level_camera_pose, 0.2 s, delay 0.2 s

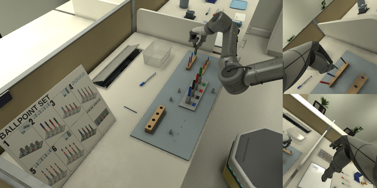R 478 447 1380, 0 100 0, -89 0 46, 104, tips 9 -10 133, 25 112 135, 7 113 135, -11 113 131. L 313 741 1181, -5 100 5, 68 7 -73, 0, tips 17 -40 134, 18 -59 136, 7 -47 75, -10 -44 67. Base. Camera 865, 0 69 73, 100 -1 0
R619612595500600500411500546104t500500500i500500500m500500500r500500500 L578685545495600505568507427000t500500500i500500500m500500500r500500500 B500500500

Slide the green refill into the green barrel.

L577665529496600505568506427000t500493498i501506498m500500497r500499497
